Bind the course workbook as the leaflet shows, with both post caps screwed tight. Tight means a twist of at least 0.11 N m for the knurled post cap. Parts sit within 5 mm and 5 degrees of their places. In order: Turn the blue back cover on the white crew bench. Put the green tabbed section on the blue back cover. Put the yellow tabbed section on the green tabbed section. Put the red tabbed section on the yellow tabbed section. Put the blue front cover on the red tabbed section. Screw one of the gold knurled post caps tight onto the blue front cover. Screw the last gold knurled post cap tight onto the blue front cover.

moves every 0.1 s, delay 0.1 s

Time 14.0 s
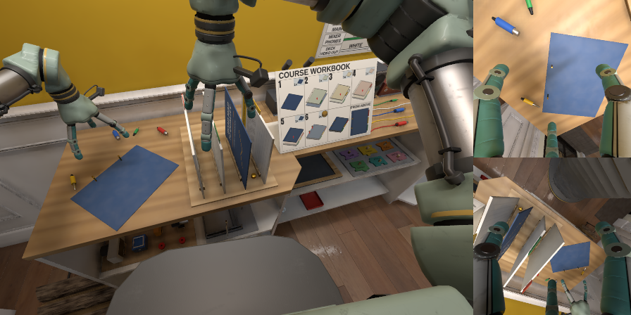C549 R490565334492599493409490460142t500418647i571541647m429541647e563520328 L390611371502600503599498515142t500582646i571459647m429459647e387551297 E491549

R487504484495471514500e503506502
R485504482495470516500e504507502
R484502481495469518500e505507502
R482500480496468521500e505507502
R481497480496468524500e506508502
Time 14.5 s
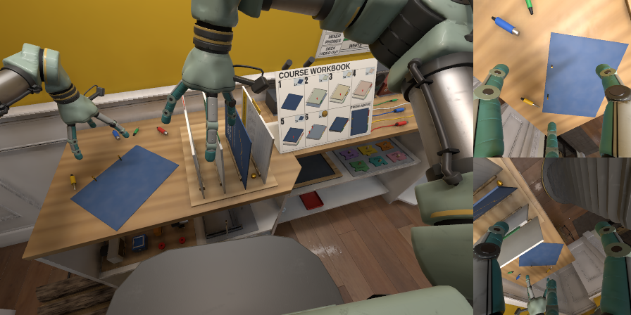C549 R483567328479596480435471430142t500418647i571541647m429541647e564522329 L390612370502600503599498515142t500582646i571459647m429459647e387551297 E491549

R479495479497468527500e506508502
R478493479498469529500e506509502
R477490479500470532500e506509502
R476487481501472534500e507510502
R476483483503474537500e508511502
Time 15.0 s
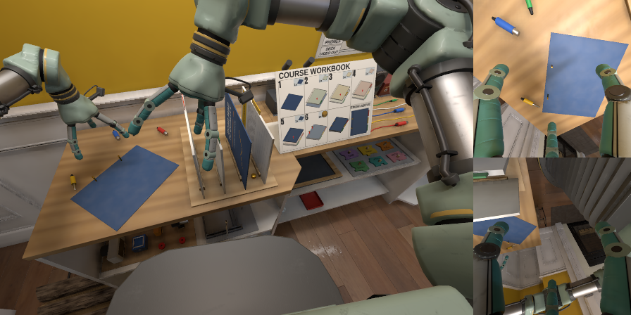C549 R473565319457581461491453412142t500418647i571541647m429541647e567525329 L390612370502600503599498515142t500582646i571459647m429459647e387551297 E491549

R475480486505478539500e508511502
R475477490507481541500e508512502
R476475495509486541500e509510501
R477473501511490542500e509511501
R478472508513495541500e509511501
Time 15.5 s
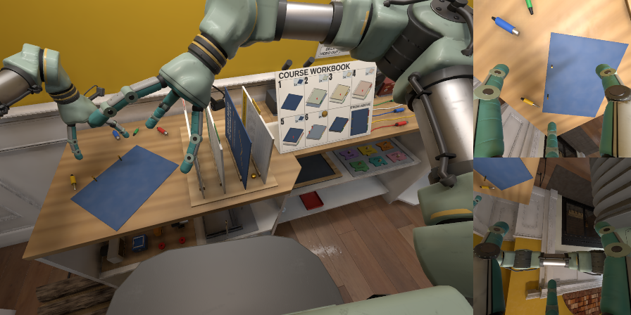C549 R463558315435558451535466413142t500418647i571541647m429541647e570527329 L390612370502600503599498515142t500582646i571459647m429459647e387551297 E491549

R479473515515500540500e508514502
R481475523517506538500e508514502
R484477530520511535500e509512501
R486480536522516531500e508512501
R489482541524519526500e506511501
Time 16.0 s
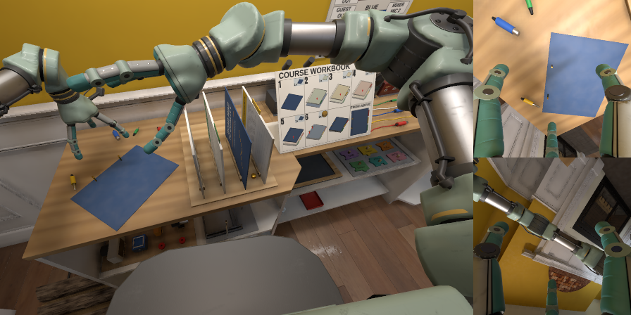C549 R452546323410523463541513410142t500418647i571541647m429541647e575532329 L390612370502600503599498515142t500582646i571459647m429459647e387551297 E491549

R490482545526523522500e504510501
R491482549527526517500e501507501
R493483549527528512500e497506502
R495485547527528505500e495503502
R497490543526528498500e493501502
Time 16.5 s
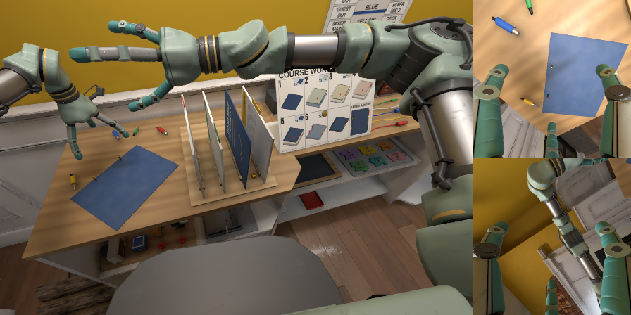C549 R448539341400505495507549413142t500418647i571541647m429541647e576533330 L390611370502600503599498515142t500582646i571459647m429459647e387551297 E491549

R500497540525526492500e491500502
R504505536524524486500e490500502
R508512531522521480500e490499502
R511518525521518474500e490496501
R513521519520514470500e489495501
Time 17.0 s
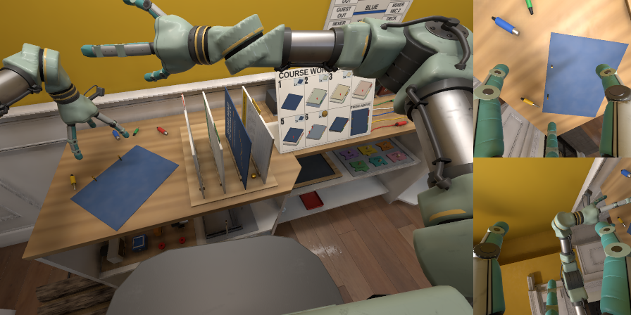C549 R448538359406511531488576436142t500418647i571541647m429541647e573533330 L390612370502600503599498515142t500582646i571459647m429459647e387551297 E491549

R513520513519510467500e486494501
R513515509517507466500e485492501
R512509504516503465500e482491501
R512504501514500465500e480491501
R513501498512497466500e480490500
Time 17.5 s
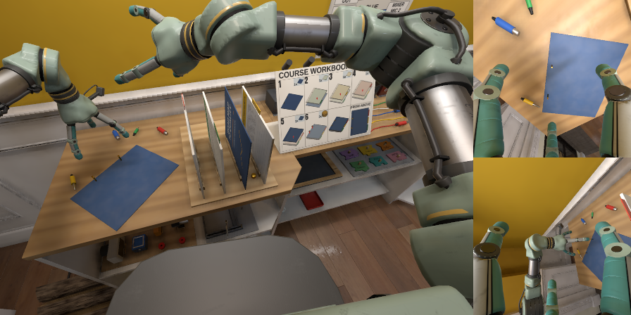C549 R453546365422538550517589458142t500418647i571541647m429541647e568530330 L390611370502600503599498515142t500582646i571459647m429459647e387551297 E491549

R515502496511494466500e481492500
R518505494509492466500e483494500
R522509494507490466500e486496500
R527512494505489466500e490497500
R530515495504487467500e491500501
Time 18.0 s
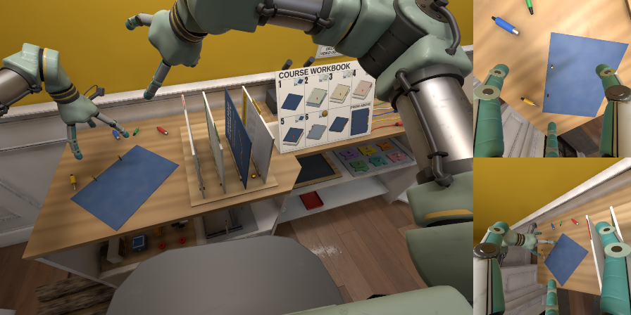C549 R459549365442563553559576474142t500418647i571541647m429541647e562527330 L390611370502600503599498515142t500582646i571459647m429459647e387551297 E491549

R532516495503486468500e495501501
R533517495501485470500e496502501
R532515494500484471500e497503501
R531513494499484473500e497503501
R529510494499484476500e497503501
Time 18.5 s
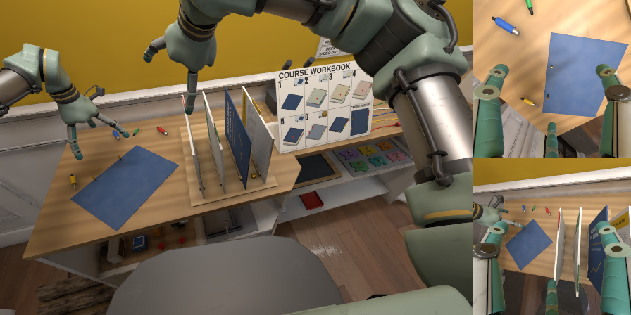C549 R472557363465581546590544491142t500418647i571541647m429541647e561526330 L390612370502600503599498515142t500582646i571459647m429459647e387551297 E491549

R526509494498484478500e498503501
R524507495498485481500e498502501
R521505495498486483500e498502501
R519503495498487485500e498503501
R516502496498489488500
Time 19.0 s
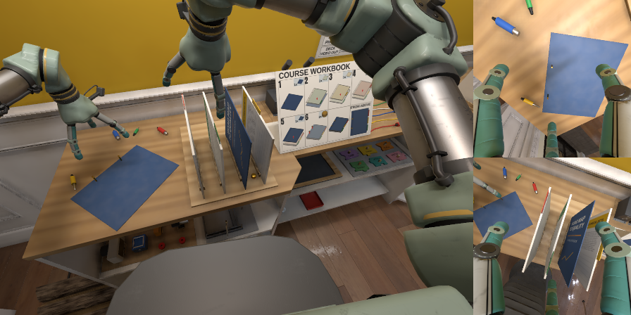C549 R482561361481591538598515512142t500418647i571541647m429541647e561527330 L390612370502600503599498515142t500582646i571459647m429459647e387551297 E491549

R513501496498490490500
R510501497499492492500
R508500497499494494500
R506500498499496496500
R504499498
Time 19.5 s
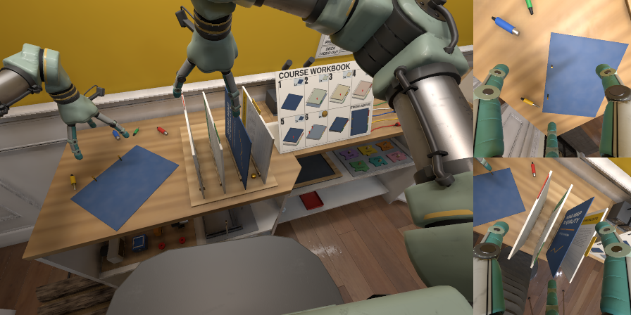C549 R487562359490593534597502525142t500418647i571541647m429541647e561526330 L390612370502600503599498515142t500582646i571459647m429459647e387551297 E491549

R503499499500499499500
hold
hold
hold
R500512498t500507500i494497500m506497500 L493501489501499496500
R500527498t500512500i490494500m510494500 L485504479502498492500
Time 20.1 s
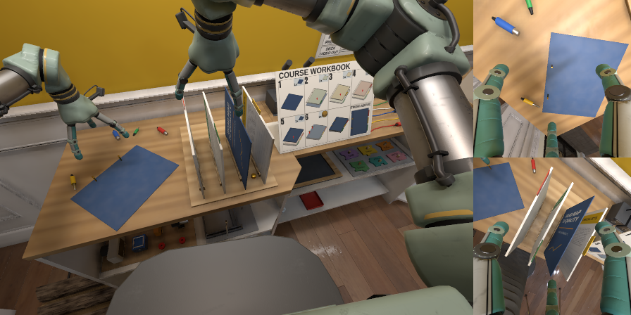C549 R488562359491594534596500527142t500418647i571541647m429541647e561526330 L390612370502600503599498515142t500582646i571459647m429459647e387551297 E491549

R500539498t500511500i490494500m510494500 L479506470502496489500
R501542498t500509499i491495499m509495499 L477507467503496487500
R502536499t500506500i491495500m509495500 L478507467503496487500
R502529499t500505500i490494500m510494500 L478508467503496487500
R502519499t500505500i490494500m510494500e500521503 L481506471502497489500
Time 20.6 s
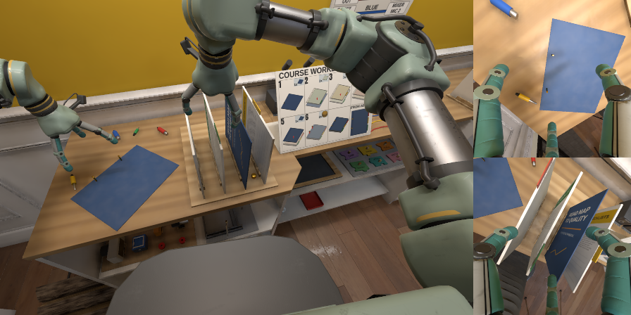C549 R488576359491594534596500527115t500433647i557533647m443533647e562536332 L382614361515599507597484518142t500582646i571459647m429459647e376554286 E491549

R502511499t500507500i490494500m510494500e499515502 L485505477501498491500
Rt500508500i490494500m510494500e497512502 L491502485
Rt500508500i490494500m510494500
R501499499t500508500i490494500m510494500
Rt500509500i490494500m510494500
